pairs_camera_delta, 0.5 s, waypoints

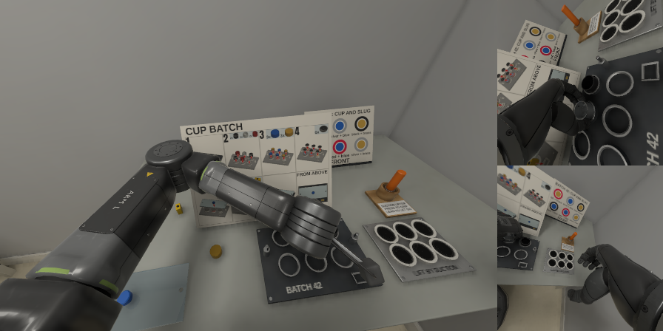R 363 81 126, 4 76 65, 29 -63 72, 60, tips 15 10 124, 21 85 126, 4 85 125, -12 85 122, -27 83 111. L 156 174 444, -9 66 74, -68 50 -53, 32, tips 15 -21 124, 24 -68 126, 6 -67 125, -10 -43 56, -22 -42 51. Base. Camera 463, -5 -76 -65

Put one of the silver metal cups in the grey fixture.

R: position x=+0 y=+0 z=+0 grip=-1 thumb thumb_x=+0 thumb_y=+0 thumb_z=+0 index index_x=+0 index_y=+0 index_z=+0 middle middle_x=+0 middle_y=+0 middle_z=+0 ring ring_x=+0 ring_y=+0 ring_z=+0 little little_x=-1 little_y=+3 little_z=-2 | L: position x=+0 y=+1 z=+1 rotation rx=-0.2 ry=-0.2 rz=+0.2 grip=+4 thumb thumb_x=+0 thumb_y=+2 thumb_z=+0 index index_x=+0 index_y=-3 index_z=+0 middle middle_x=+0 middle_y=-1 middle_z=+0 ring ring_x=+0 ring_y=+0 ring_z=+0 little little_x=+0 little_y=+0 little_z=+0 | base forward=+0 left=+0 turn_left=+0.0
